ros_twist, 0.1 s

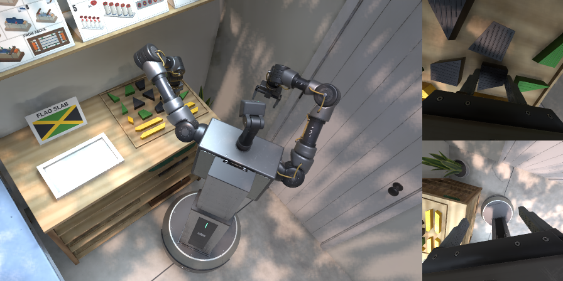R 456 -26 274, 0 0 -100, 0 -100 0, 110. L 412 477 37, 0 0 -100, 86 -51 0, 54. Base. Camera -751 63 1574, 54 5 -84, 35 -92 17

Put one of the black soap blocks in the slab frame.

right_twist: {linear: {x: 0.000, y: 0.000, z: 0.000}, angular: {x: 0.00, y: 0.00, z: 0.00}}
right_gripper: {position: 0.110}
left_twist: {linear: {x: -0.004, y: -0.001, z: 0.030}, angular: {x: 0.00, y: 0.00, z: 0.00}}
left_gripper: {position: 0.050}
cmd_vel: {linear: {x: 0.000, y: 0.000}, angular: {z: 0.00}}
